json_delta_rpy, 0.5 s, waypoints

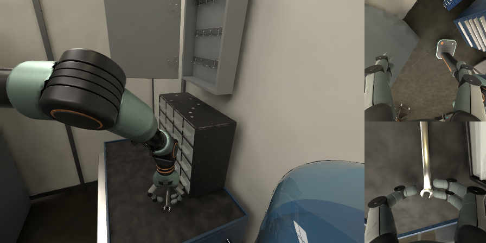R 367 -578 13, 2 -3 -100, 42 -91 4, 28, tips 0 -23 130, 12 22 131, -12 22 131. L 323 496 550, 0 0 -100, 0 -100 0, 126, tips 0 75 145, 12 -74 147, -12 -74 147. Camera -43 -774 547, 85 32 -42, 37 -93 5

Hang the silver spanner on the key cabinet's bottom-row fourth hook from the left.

{"right": {"position": {"x": 0.5, "y": -8.1, "z": -13.8}, "rotation": {"roll": 0.0, "pitch": 0.1, "yaw": 0.1}, "thumb": {"thumb_x": 0.0, "thumb_y": -0.2, "thumb_z": 0.0}, "index": {"index_x": 0.0, "index_y": -0.3, "index_z": 0.1}, "middle": {"middle_x": 0.0, "middle_y": -0.5, "middle_z": -0.1}}, "left": {"position": {"x": 1.0, "y": 0.8, "z": -0.5}}}
